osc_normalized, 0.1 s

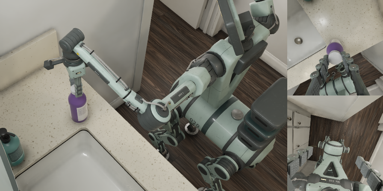R 406 27 1160, 0 0 -100, 0 -100 0, 116. L 317 628 1021, 1 -1 -100, 95 -32 1, 36. Camera -318 1062 2100, 35 -45 -82, -69 -71 10

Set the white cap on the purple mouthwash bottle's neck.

[0.000, 0.000, 0.000, 0.000, 0.000, 0.000, -1.00, 0.001, 0.002, 0.007, 0.000, 0.000, 0.000, 1.00]
